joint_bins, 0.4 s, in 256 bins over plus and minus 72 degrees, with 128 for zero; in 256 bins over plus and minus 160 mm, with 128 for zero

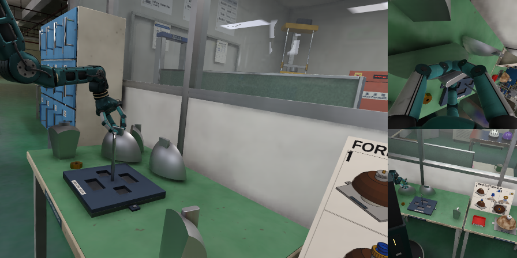R joints 21 17 82 -1 -77 106, 472 -252 121, -12 -64 -76, -67 -52 53, 11, tips 0 -7 151, 4 3 152, -25 15 152. Torso joints 811. Base. Camera -447 -681 334, 97 14 -18, 16 -98 11

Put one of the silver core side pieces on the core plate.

129 128 135 129 120 125 25 128 128 128 128 128 128 128 128 128 128 128 128 128
